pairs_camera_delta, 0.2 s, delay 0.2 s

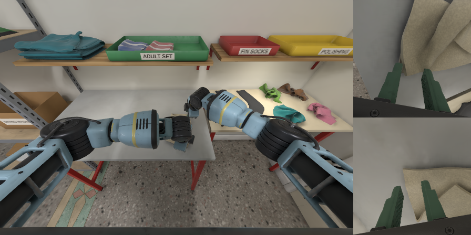R 70 -24 717, -17 31 93, 1 95 -32, 28. L 41 119 578, 13 39 91, 32 -89 34, 30. Base. Head 0 46. Camera 1299, 0 -70 -72

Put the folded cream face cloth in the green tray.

R: position x=+11 y=-4 z=-37 rotation rx=-4.5 ry=+1.3 rz=+2.4 grip=+7 | L: position x=-18 y=-18 z=-19 rotation rx=-5.3 ry=+2.5 rz=-2.5 grip=+6 | head pan=+0.0 tilt=+0.1
